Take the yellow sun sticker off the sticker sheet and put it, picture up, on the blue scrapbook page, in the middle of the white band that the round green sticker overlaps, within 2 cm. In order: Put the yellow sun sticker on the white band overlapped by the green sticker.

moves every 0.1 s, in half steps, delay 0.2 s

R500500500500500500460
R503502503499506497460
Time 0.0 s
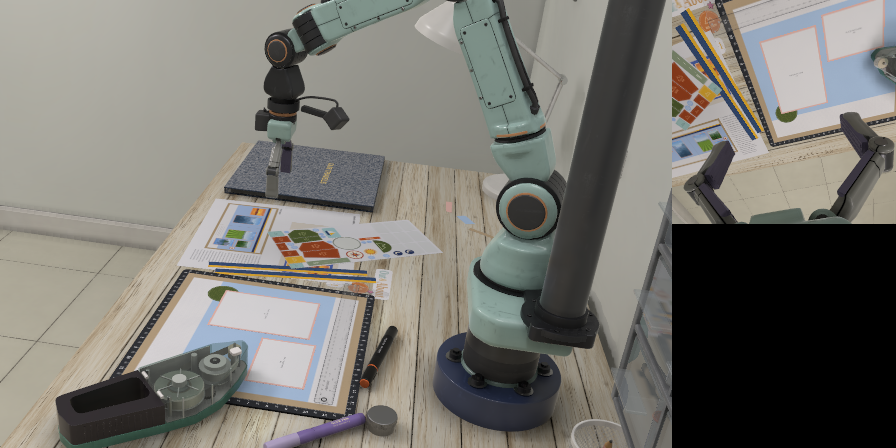C525 R490611511500600500487500401092e541527481

R507504511498516493460
R512508521498528487460
R517512529496538482460
R523516537494544479476
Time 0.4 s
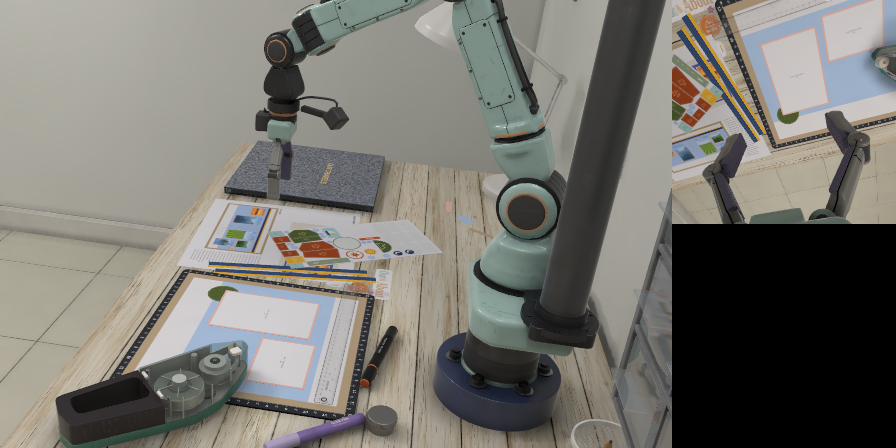C525 R491611513504600499478500402050e540528482

R527520543493546478500
R530522548491548478500
R531522551491548478500
R531522551488548479500
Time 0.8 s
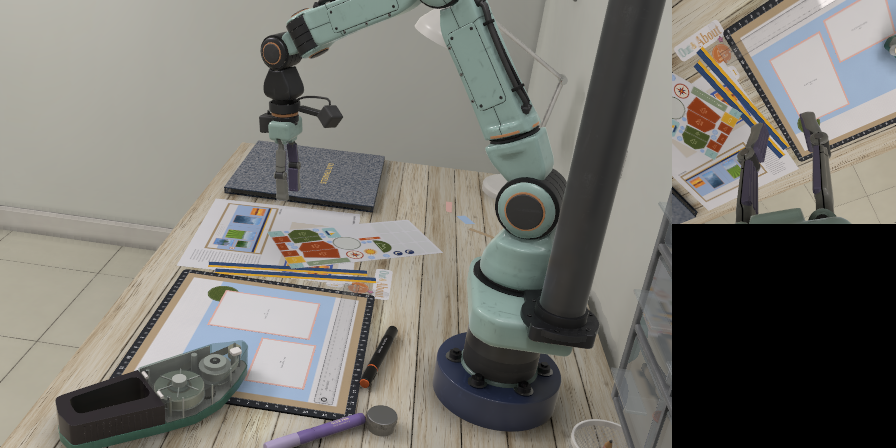C525 R495614518513599494459500409032e536531487

R533524551487548481500
R534524550485548482500
R534526550485548482500
R534526548483548482500
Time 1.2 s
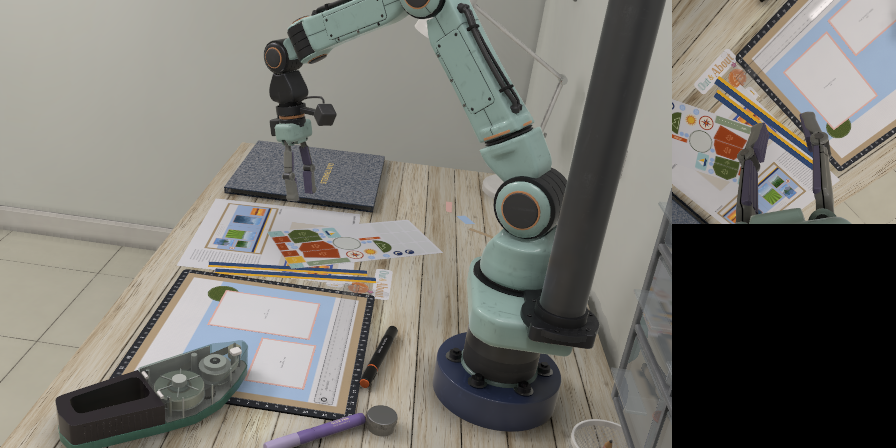C525 R499617526520597483437500422032e534536496

R534526548482548483500
R534526548482548485500
R534526548481548487500
R534526548479548488500
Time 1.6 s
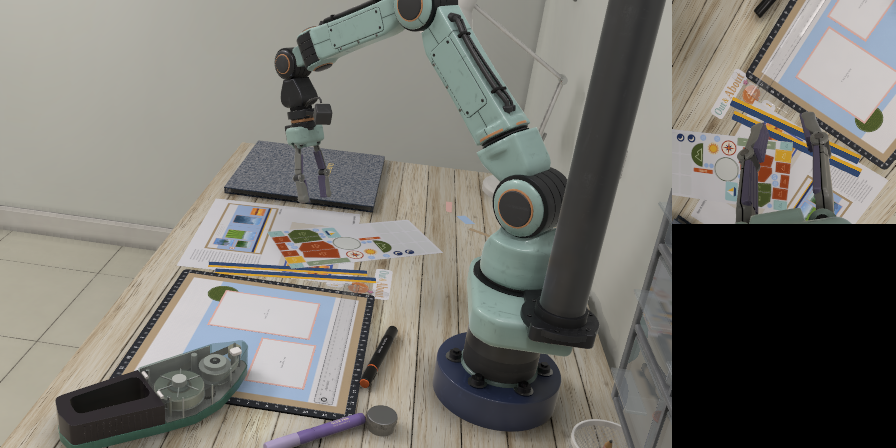C525 R505621533523592469420500440032e535543506

R535526546479548488500
R537526546478548490500
R537528546477548492500
R535528546477548494500
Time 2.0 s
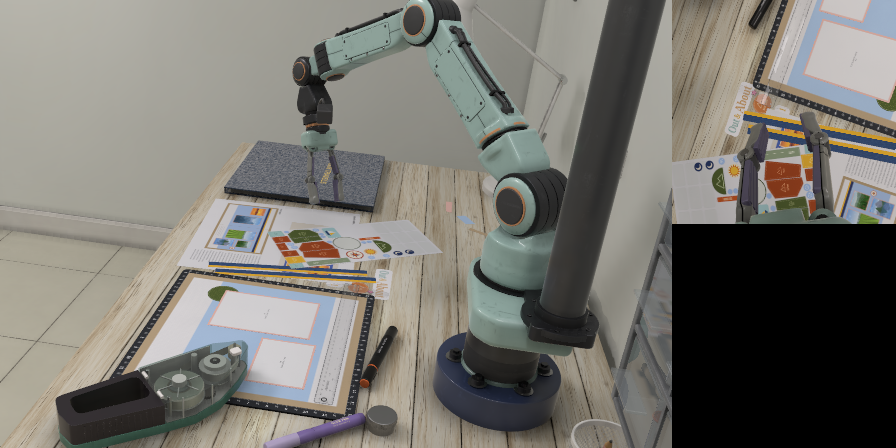C525 R510625540519587454407500462032e540550518

R536530544477548494500
R536530544478548497500
R536530542478548497500
R536532544477548499500
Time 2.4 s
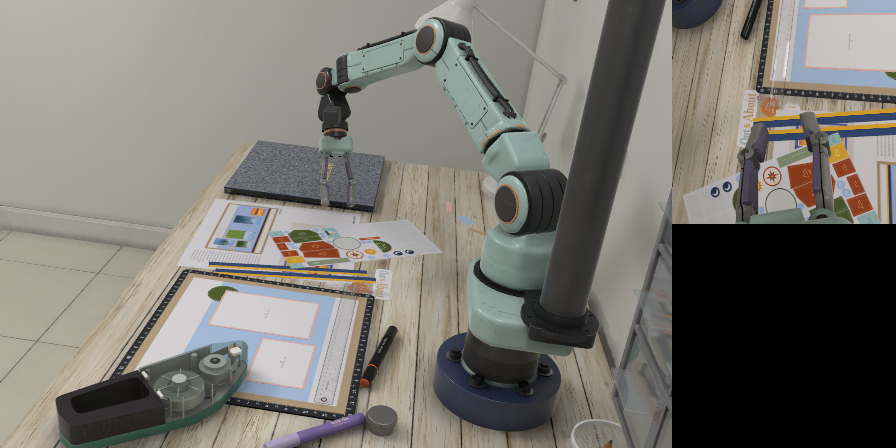C525 R515629547508580441401500487032e547560527

R536532542477548500500
R534534541476548502500
R535534539475548504500
R534536541477548505500
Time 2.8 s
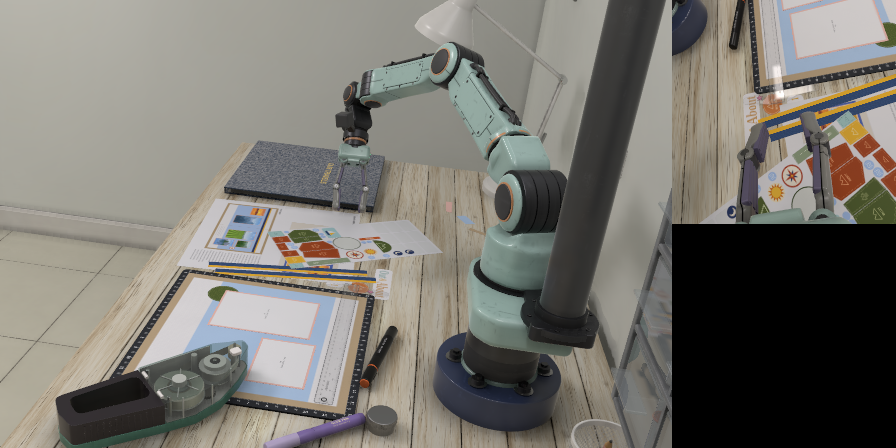C525 R521634554492572431401500512032e555570534

R535536539477548507500
R535538539478548507500
R534538537478550509500
R534542537479550512500
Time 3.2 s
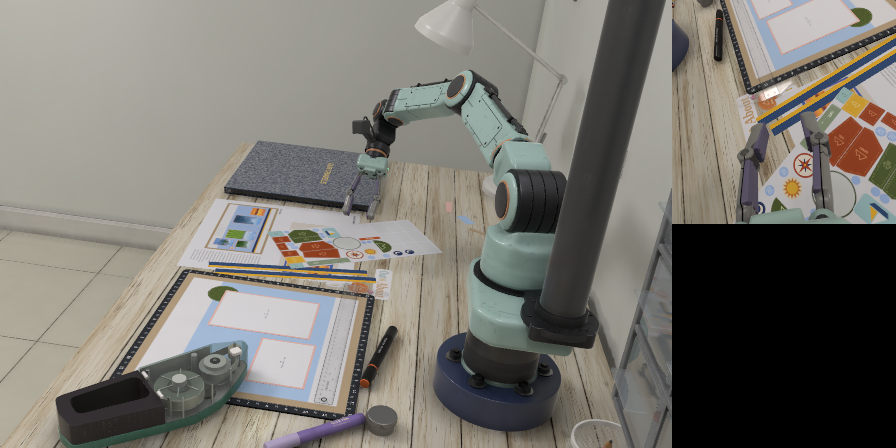C525 R526640560472563428407500536032e563582538

R533544534479548512500
R531546534481548513500
R529548531482548515500
R526550528482548515500
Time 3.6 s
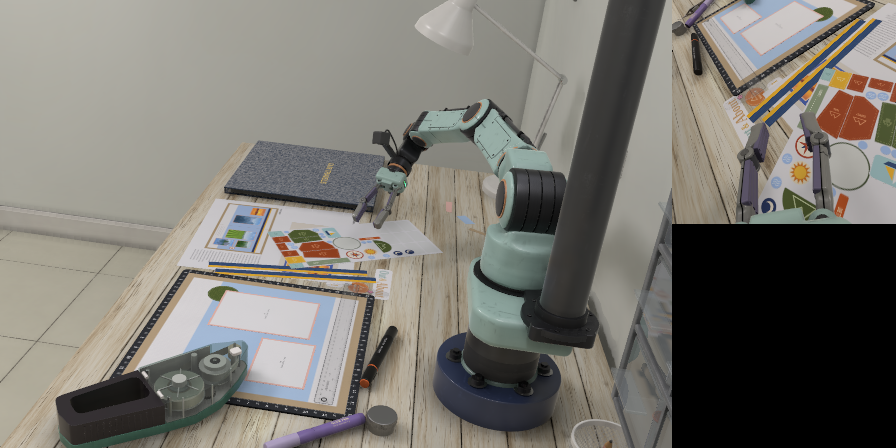C525 R531646565451553431419500558032e571593539

R525554525483548518500
R520552522486546516500
R515550518488542515500
R509542511492532512500
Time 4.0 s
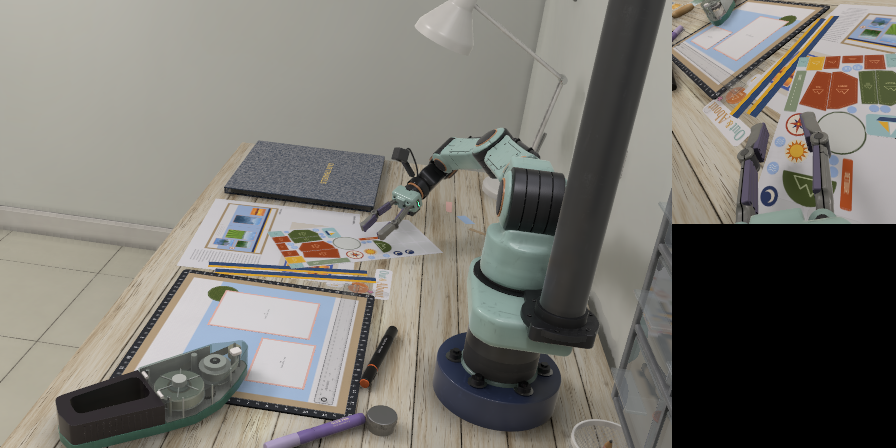C525 R534654569431542442436500577032e578604538

R504534506
R503524503497510503500
hold
R500506500
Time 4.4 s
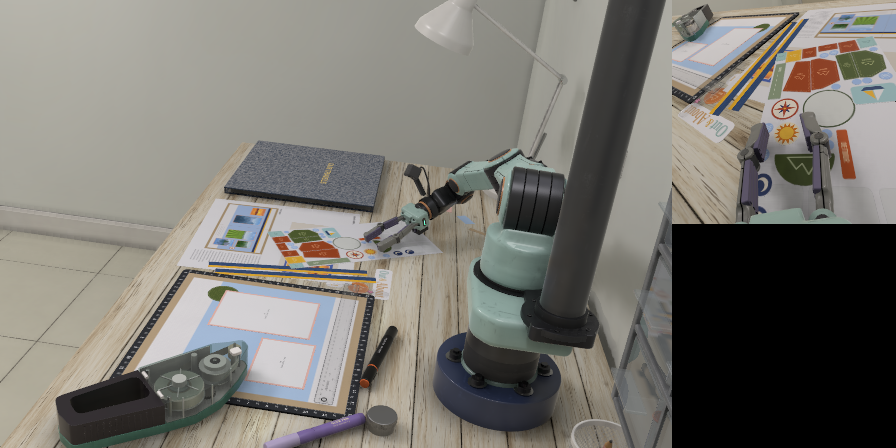C525 R536659570421536450447500585032e581609536

hold
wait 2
R496502494
R491502490
R491504490
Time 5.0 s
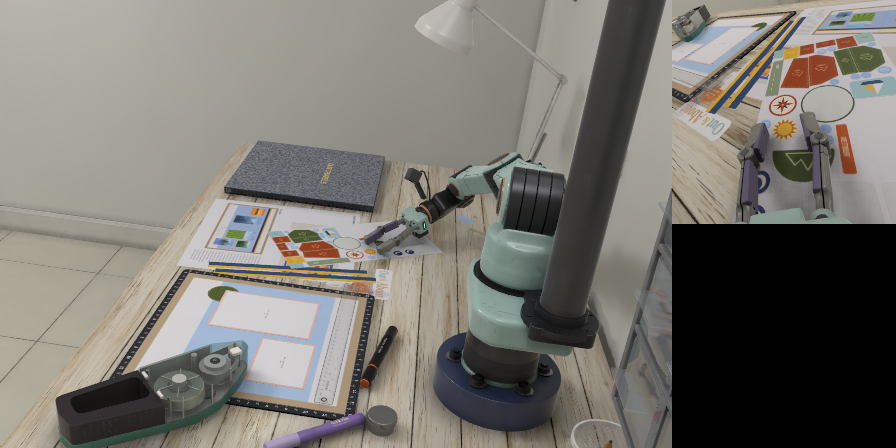C525 R536660570421536451447500585032e581610536

hold
hold
hold
hold
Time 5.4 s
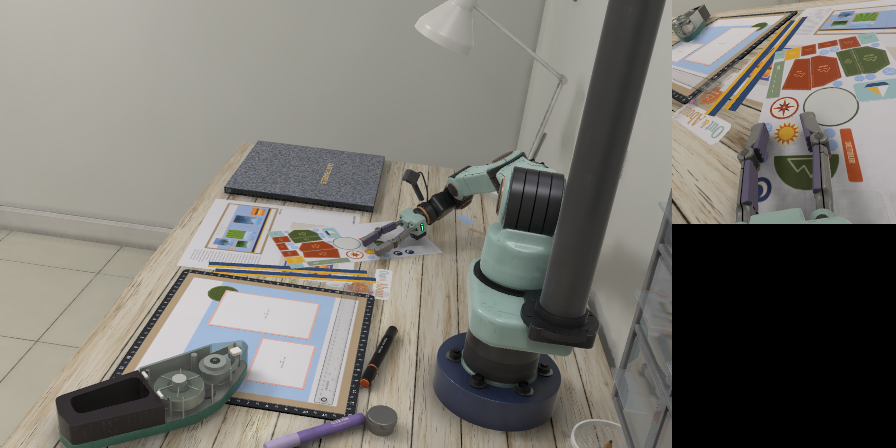C525 R534661569421536451447500585032e583609536

hold
R500502500
hold
R500504500
R500506500
R500506500
R500508500
